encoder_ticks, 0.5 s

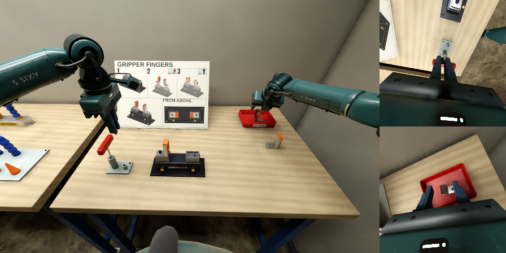R joints 89 48 -99 65 -112 52 47, 681 -413 84, 58 -17 -80, -32 -95 -2, 48. L joints 94 36 -81 91 -87 101 -44, 496 165 177, 0 0 -100, -99 16 0, 9. Torso joints 370. Base. Head -8 39. Camera 114 -11 469, 77 -10 -63, -13 -99 0
3060,2592,918,2792,774,2634,2587,48,3115,2457,1128,3080,1058,3200,1550,9,370,0,0,2048,1962,2492

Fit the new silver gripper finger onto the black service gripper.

3135,2606,912,2920,713,2884,2930,48,3115,2457,1128,3080,1058,3201,1550,0,370,0,0,2048,1960,2491
